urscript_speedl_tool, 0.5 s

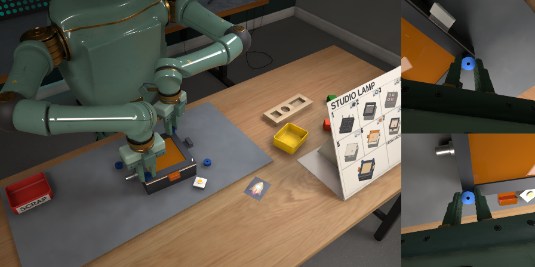R -154 740 617, 0 100 0, 84 0 55, 22. L -96 740 809, -1 100 0, 54 1 84, 22. Base. Camera 828, 0 69 73, 100 1 0

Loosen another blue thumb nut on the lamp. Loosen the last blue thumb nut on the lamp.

speedl(in_tool([0.000, 0.000, 0.002, 0.00, 0.00, -2.23]), a=5) # right
rq_move(255) # right
speedl(in_tool([-0.001, 0.001, -0.002, 0.00, 0.01, -2.24]), a=5) # left
rq_move(255) # left
set_base([0.000, 0.000, 0.000])
